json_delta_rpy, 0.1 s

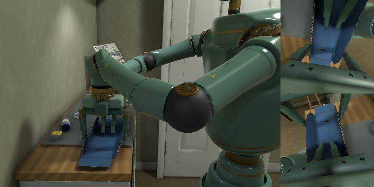R 522 116 28, 0 66 -75, 100 0 1, 21. L 521 199 50, -1 0 -100, -100 3 1, 110. Base. Camera 425 818 349, -1 -96 -26, -100 1 1

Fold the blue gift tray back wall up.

{"left": {"position": {"x": 3.5, "y": -0.1, "z": -0.8}}}
